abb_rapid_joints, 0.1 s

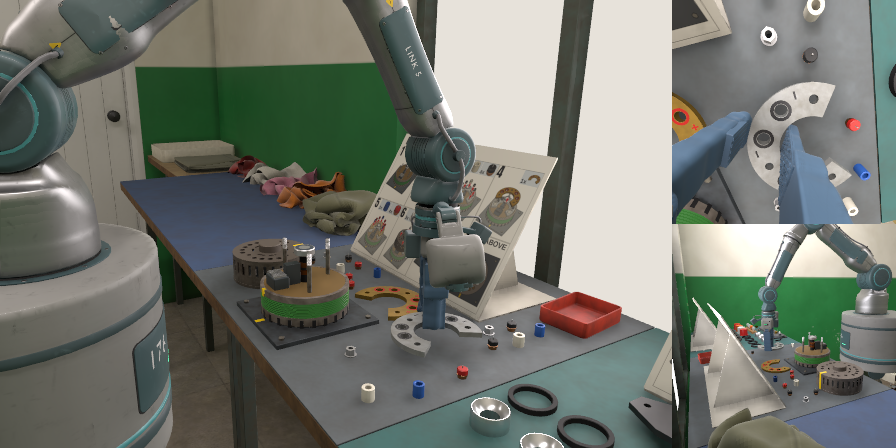R joints -10 47 106 -9 28 -154, 551 78 44, -1 -7 -100, -14 -99 7, 36. Torso joints 255. Camera 328 -632 399, 10 96 -27, 99 -11 0
MoveAbsJ [-10.4,46.9,106.2,-8.5,28.1,-153.7], vmax, fine, tool0;
g_MoveTo 35.8;
Set_torso [255.0];

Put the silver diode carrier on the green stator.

MoveAbsJ [-10.5,45.7,106.3,-8.3,29.3,-153.9], vmax, fine, tool0;
g_MoveTo 26.9;
